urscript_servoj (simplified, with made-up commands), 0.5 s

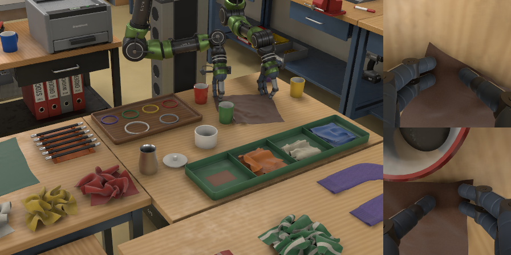R joints -64 -20 120 -40 -95 -99, 255 -23 17, 0 0 -100, -93 38 0, 27, tips 0 -23 145, 12 21 146, -12 21 146. L joints -14 -29 125 -8 -58 -167, 341 172 17, -1 0 -100, 100 -4 -1, 27, tips 0 22 145, 12 -21 147, -12 -21 147. Torso joints 643. Base. Camera 1860 -1159 1003, -73 46 -50, 52 85 1
right: servoj([-1.1184, -0.3513, 2.0892, -0.7020, -1.6555, -1.7293])
right: rq_move(201)
right: set_thumb([0.000, -0.023, 0.145])
right: set_index([0.012, 0.021, 0.146])
right: set_middle([-0.012, 0.021, 0.146])
left: servoj([-0.2358, -0.4993, 2.1880, -0.1476, -1.0150, -2.9086])
left: rq_move(201)
left: set_thumb([0.000, 0.022, 0.145])
left: set_index([0.012, -0.021, 0.147])
left: set_middle([-0.012, -0.021, 0.147])
set_torso([0.643])
set_base([0.000, 0.000, 0.0000])

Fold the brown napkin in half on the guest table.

right: servoj([-1.1174, -0.3520, 2.0809, -0.7017, -1.6500, -1.7254])
right: rq_move(219)
right: set_thumb([0.000, -0.017, 0.146])
right: set_index([0.012, 0.016, 0.147])
right: set_middle([-0.012, 0.016, 0.147])
left: servoj([-0.2331, -0.4990, 2.1758, -0.1458, -1.0078, -2.9102])
left: rq_move(216)
left: set_thumb([0.000, 0.018, 0.145])
left: set_index([0.012, -0.016, 0.146])
left: set_middle([-0.012, -0.017, 0.146])
set_torso([0.642])
set_base([0.000, 0.000, -0.0003])
